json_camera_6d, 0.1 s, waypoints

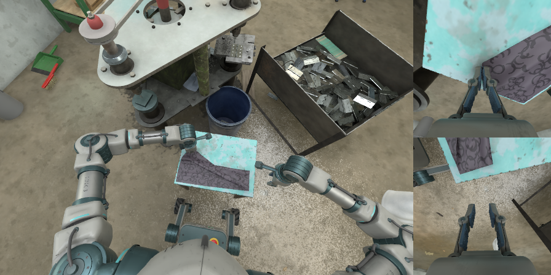R 279 178 729, 0 37 93, 33 -87 35, 29. L -79 64 880, 0 36 93, 28 90 -34, 2. Base. Head 10 69. Camera 1351, 0 -36 -93
{"right": {"position": [0.279, 0.178, 0.729], "rotation": [-0.943, -0.309, 0.126, 0.334, -0.874, 0.353], "gripper": 0.029}, "left": {"position": [-0.079, 0.064, 0.880], "rotation": [0.961, -0.259, 0.101, 0.278, 0.898, -0.342], "gripper": 0.002}, "base": [0.000, 0.000, 0.000], "head": [0.175, 1.200]}

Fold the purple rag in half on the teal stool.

{"right": {"position": [0.278, 0.178, 0.729], "rotation": [-0.943, -0.309, 0.127, 0.334, -0.874, 0.353], "gripper": 0.029}, "left": {"position": [-0.078, 0.067, 0.881], "rotation": [0.960, -0.260, 0.099, 0.278, 0.895, -0.347], "gripper": 0.000}, "base": [0.000, 0.000, 0.000], "head": [0.175, 1.200]}
